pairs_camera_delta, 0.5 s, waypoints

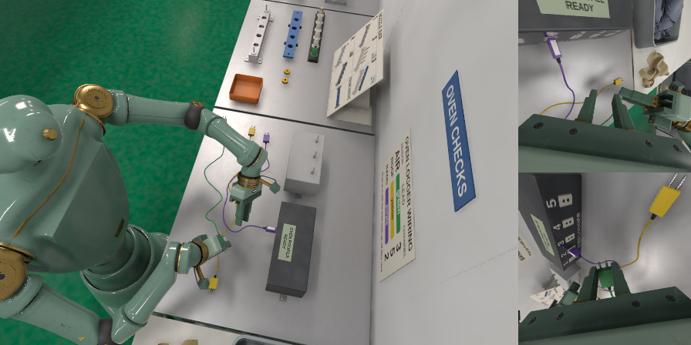R -111 229 1054, 44 6 89, -78 51 35, 24. L -53 146 1064, -16 92 35, -50 23 -83, 28. Base. Camera 1143, 4 -51 -86

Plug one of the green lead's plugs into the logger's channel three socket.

R: position x=+29 y=-21 z=-1 rotation rx=+4.6 ry=+4.3 rz=-10.0 grip=-24 | L: position x=-21 y=+10 z=-10 rotation rx=-4.8 ry=-1.4 rz=+7.3 | base forward=+0 left=+0 turn_left=+0.0
